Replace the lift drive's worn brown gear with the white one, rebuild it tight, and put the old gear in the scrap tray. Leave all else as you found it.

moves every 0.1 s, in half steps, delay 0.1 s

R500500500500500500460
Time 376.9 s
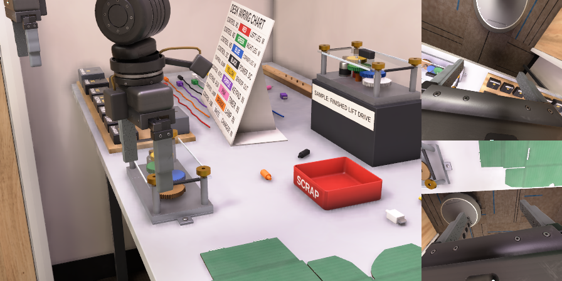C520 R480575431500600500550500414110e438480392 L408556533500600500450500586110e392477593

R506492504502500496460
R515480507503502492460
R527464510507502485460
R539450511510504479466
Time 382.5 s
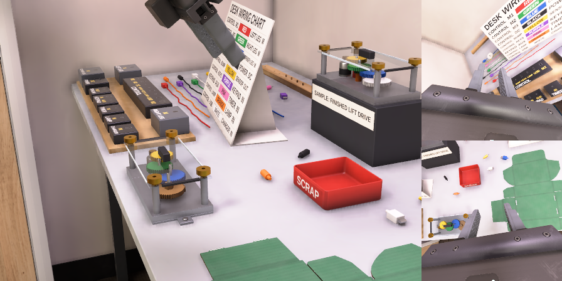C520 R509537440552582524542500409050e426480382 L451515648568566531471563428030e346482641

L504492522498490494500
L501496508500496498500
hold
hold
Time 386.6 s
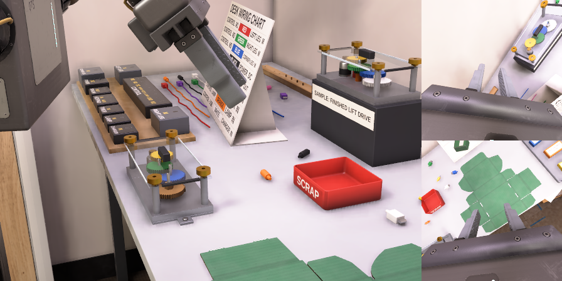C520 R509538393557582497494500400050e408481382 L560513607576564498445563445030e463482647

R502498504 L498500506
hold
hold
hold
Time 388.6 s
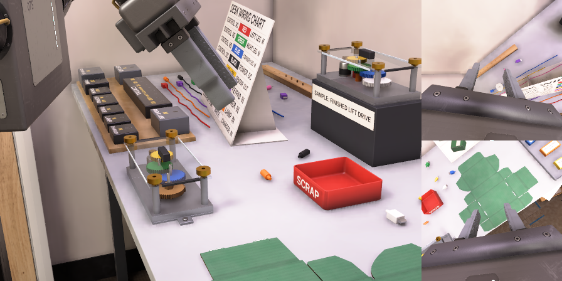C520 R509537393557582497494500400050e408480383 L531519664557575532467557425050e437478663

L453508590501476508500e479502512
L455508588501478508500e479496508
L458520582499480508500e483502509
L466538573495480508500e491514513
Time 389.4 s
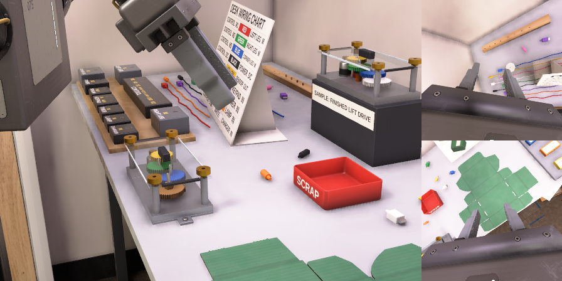C520 R509537393557582497494500400050e408480382 L516531697537584540483548414050e431484670

L478576556485486509500
L480576550483486509500
L488582531481486512500
L497588508481488514500
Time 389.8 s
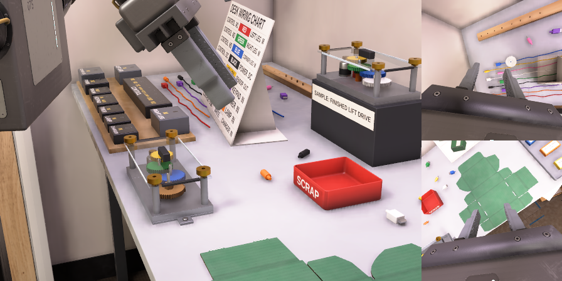C520 R509537393557582497494500400050e408480382 L511547708528590532489537408050e434492673

L504592494481490514500
L505594488479492516500
L503596486479492516500
L503596484479492516500
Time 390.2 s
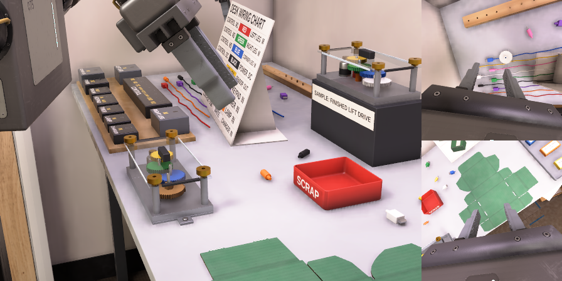C520 R509537393557582497494500400050e408480382 L511566708516597521493522403050e444499672

L501596484477490514500
L503592482479492514500
L503576484483494511500
L503552488489496509500
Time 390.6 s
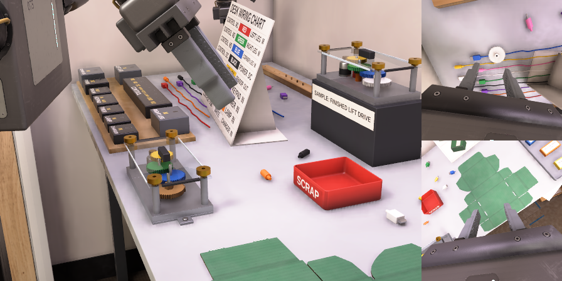C520 R509537393557582497494500400050e408480382 L512586705504600506498506400050e457510667

L500526494494496504500
L500508496
hold
hold
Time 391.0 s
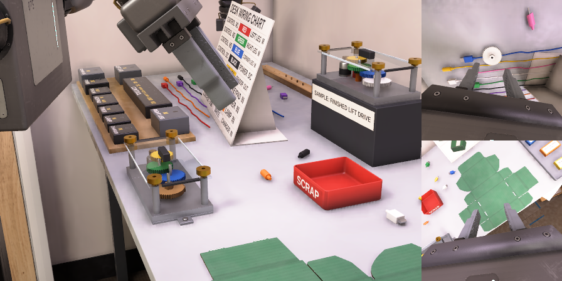C520 R509537393557582497494500400050e408480382 L512593703500600501501501400050e464516663

hold
L500512500498498500482
L500524500498494500500
L500540502500488500500
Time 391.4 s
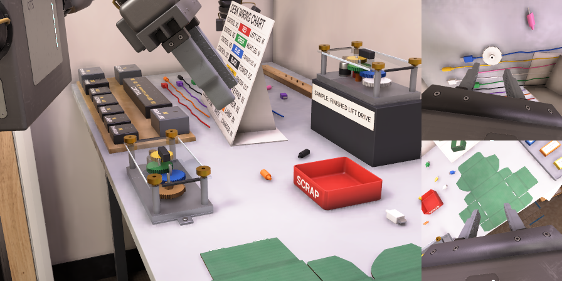C520 R509537393557582497494500400050e408480382 L512594703500600500501500400050e464516663

L498548502500484500500
L498556500500482500500
L500554500500482500500
L500546500500486500500
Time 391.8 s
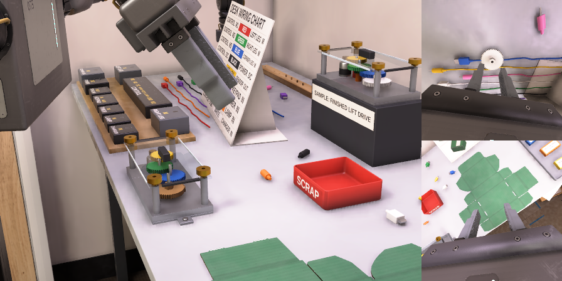C520 R509537393557582497494500400050e408480382 L512603703500600500511500401032e464522664

L502532498500490500500
L502516498
hold
hold
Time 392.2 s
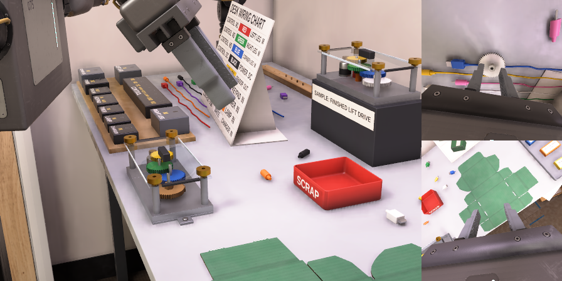C520 R509537393557582497494500400050e408480382 L512611703499600500519500402032e465527664

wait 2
L500502500
L500508502
L500512502500498498500
L502512500
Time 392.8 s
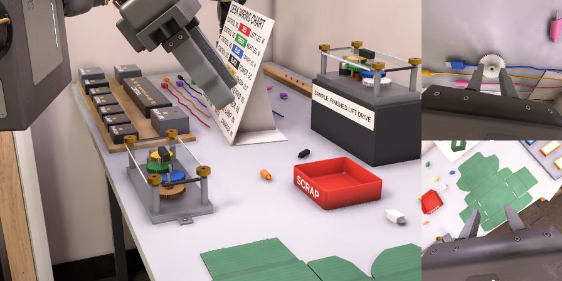C520 R509537393557582497494500400050e408480382 L512611703500600500519500402032e465528664

L500510500
L500508500
L500506502
L500506502
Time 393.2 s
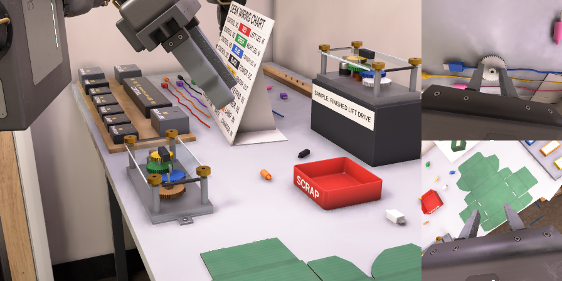C520 R509537393557582497494500400050e408480382 L512613703500600500520500402032e464529664

L500506500
L502506498
L500500500
hold
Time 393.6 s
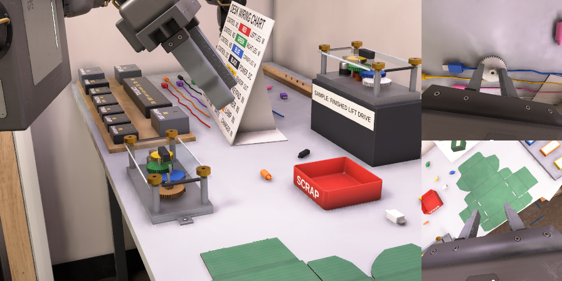C520 R509537393557582497494500400050e408480382 L512614703500600500520500402032e465530664

hold
hold
hold
hold
L502500498500500500494
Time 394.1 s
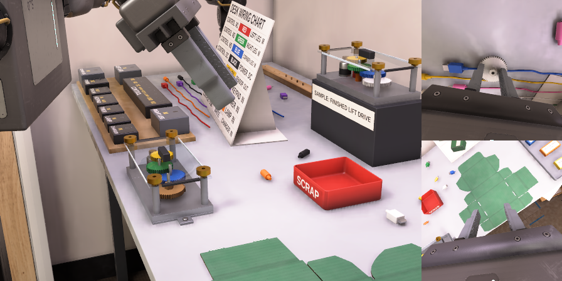C520 R509537393557582497494500400050e408480382 L512614703500600500520500402032e465529664

hold
L502498498500502500494
hold
L500500500500500500494
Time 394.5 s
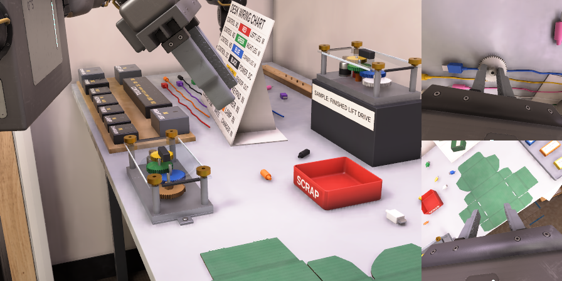C520 R509537393557582497494500400050e408480382 L512614703500600500519500402022e465529664

hold
L500500500500500500494
hold
L500500500500500500494
hold
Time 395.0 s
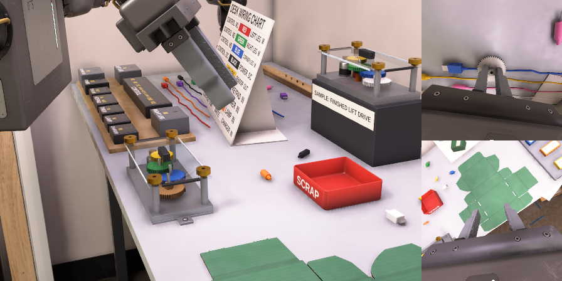C520 R509537393557582497494500400050e408480382 L512614703500600500519500402016e465529664

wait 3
L500490500
L498480500500502500500
L498464500500504500500
L498454498500504502500
L500448498500504502500
